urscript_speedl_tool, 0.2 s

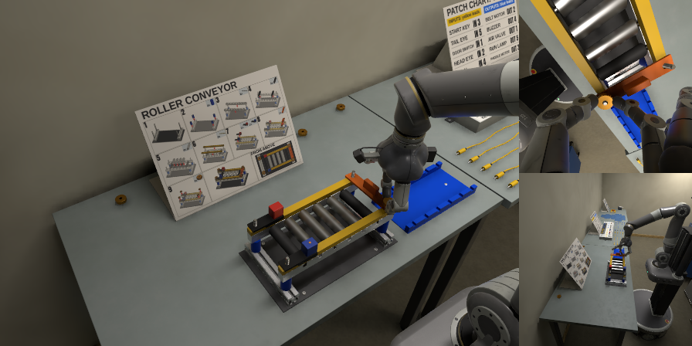R 288 690 665, 0 100 4, 2 -4 100, 23, tips 0 -25 175, 30 122 159, 0 22 178, -30 121 161. Base. Camera 1635, -1 67 74, 100 1 0

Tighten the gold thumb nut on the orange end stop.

speedl(in_tool([0.000, 0.002, 0.002, 0.00, -0.03, 0.78]), a=5)
rq_move(242)
set_thumb([0.000, 0.015, -0.013])
set_index([0.000, -0.018, 0.012])
set_middle([0.000, -0.019, -0.014])
set_ring([0.000, -0.040, 0.028])
set_base([0.000, 0.000, 0.00])
